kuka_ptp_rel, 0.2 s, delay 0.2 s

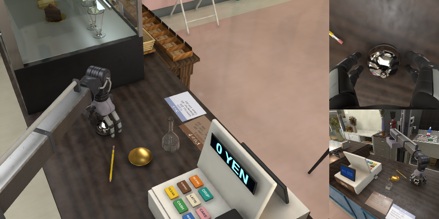R joints -86 222 210 0 -90 -71, 121 909 21, 0 0 -100, -92 40 -1, 104, tips 18 -60 147, 18 60 147, -18 60 147, -18 -61 147. Torso joints 712. Camera 645 -31 1036, -21 72 -66, 96 28 1

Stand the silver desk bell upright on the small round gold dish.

GRIP(83.3)
SET_thumb({thumb_x 0.0, thumb_y 10.4, thumb_z 0.0})
SET_index({index_x 0.0, index_y -11.1, index_z 0.0})
SET_middle({middle_x 0.0, middle_y -11.1, middle_z 0.0})
SET_ring({ring_x 0.0, ring_y 11.1, ring_z 0.0})
